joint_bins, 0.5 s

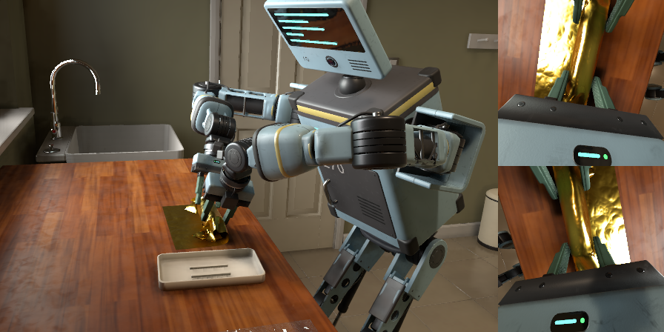R joints 125 49 -100 125 -105 59 5, 478 -122 37, 33 34 -88, 93 -27 25, 45. L joints 132 22 -110 100 -76 45 -37, 508 -23 35, 10 -47 -88, -93 27 -25, 44. Torso joints 396. Camera 1014 936 495, -51 -81 -29, -85 52 4

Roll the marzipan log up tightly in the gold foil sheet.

127 122 136 79 227 140 72 97 116 103 142 58 203 201 85 97 124
